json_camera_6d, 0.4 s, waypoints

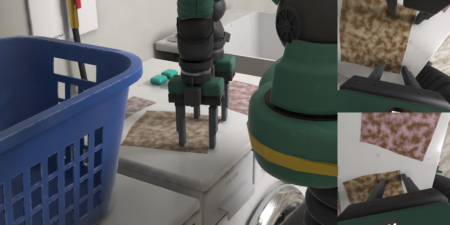R 102 3 1339, 4 91 40, 96 7 -26, 56. L 63 62 1209, 4 92 40, 96 7 -26, 56. Camera 563, -4 -91 -40
{"right": {"position": [0.102, 0.003, 1.339], "rotation": [0.266, -0.399, 0.877, 0.963, 0.073, -0.259], "gripper": 0.056}, "left": {"position": [0.063, 0.062, 1.209], "rotation": [0.266, -0.396, 0.879, 0.963, 0.072, -0.260], "gripper": 0.056}}

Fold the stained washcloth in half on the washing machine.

{"right": {"position": [0.102, 0.007, 1.342], "rotation": [0.267, -0.400, 0.877, 0.963, 0.075, -0.259], "gripper": 0.056}, "left": {"position": [0.063, 0.066, 1.211], "rotation": [0.266, -0.398, 0.878, 0.963, 0.074, -0.259], "gripper": 0.056}}
